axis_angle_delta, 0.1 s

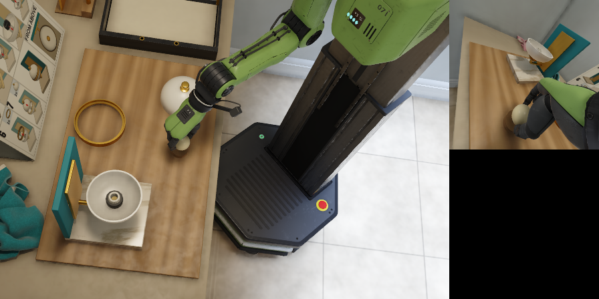R 423 -155 70, 0 0 -100, 100 0 0, 25, tips 15 18 124, 16 72 126, 7 44 66, -10 42 58. Base. Camera 864 253 1357, -37 -23 -90, -76 63 15

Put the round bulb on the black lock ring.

position: 0.7 0.2 2.5; rotation: -0.80 -0.16 -0.58 0.3; gripper: 1.0; thumb: 0.1 1.3 -0.2; index: 0.1 -1.2 -0.2; middle: 0.0 0.0 -0.2; ring: 0.0 0.0 -0.2
base: 0.0 0.0 0.0
